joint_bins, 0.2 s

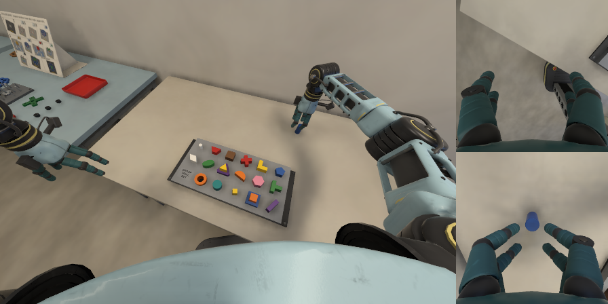R joints 67 45 -64 58 -108 89 37, 576 -388 58, 0 0 -100, -89 46 0, 37, tips 19 -26 131, 19 27 131, -19 26 131, -19 -26 131. L joints 87 91 -83 118 -88 94 -63, 378 398 165, 0 0 -100, 0 -100 0, 112, tips 19 66 131, 19 -66 131, -19 -66 131, -19 66 131. Torso joints 729. Base. Camera 123 -8 560, 55 -7 -83, -13 -99 0

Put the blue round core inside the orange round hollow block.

125 127 127 126 128 124 127 85 128 128 128 128 128 128 128 128 128 128 128 128 128 128 128 128 128 128 128 255 128 128 128 128 128 128 128 128 128 128 128 128 128 128 128 128
